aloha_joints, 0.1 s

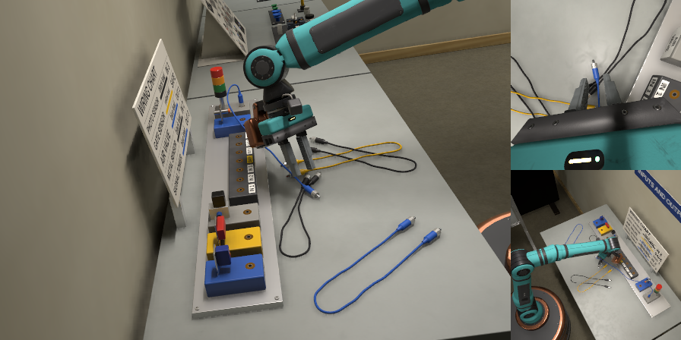R joints 24 8 103 18 84 48, 643 -188 61, -9 38 -92, 97 23 0, 28. Camera 1005 703 627, -24 -83 -50, -93 35 -14
[0.426, 0.143, 1.790, 0.318, 1.467, 0.833, 0.25]

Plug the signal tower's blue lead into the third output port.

[0.425, 0.142, 1.796, 0.318, 1.462, 0.833, 0.25]
